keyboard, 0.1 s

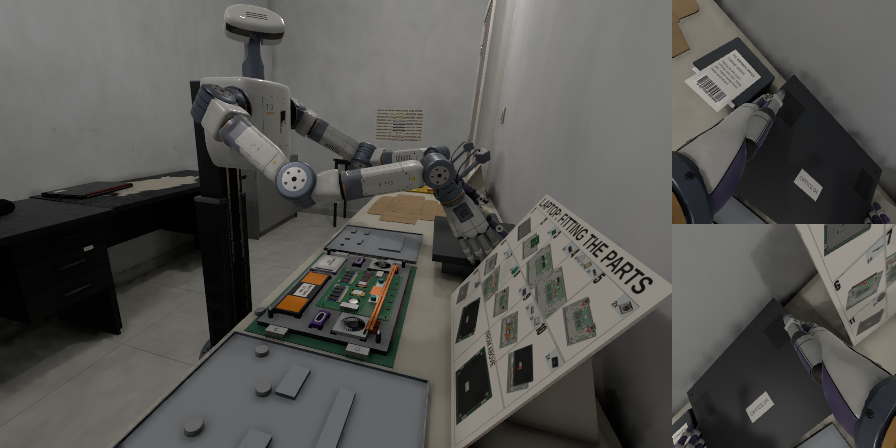R 378 258 799, 52 53 67, 33 60 -73, 28, tips 55 104 75, 26 141 100, 4 153 102, -18 145 98, -40 123 86. L 448 260 1025, 6 53 -84, -69 -59 -42, 29, tips 56 -104 74, 27 -143 97, 5 -153 103, -17 -144 98, -39 -122 86. Base. Camera 380, 1 30 95, 100 -3 0

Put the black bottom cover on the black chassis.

R> x15 middle 0 1 -1 little 0 1 -2 L> x15
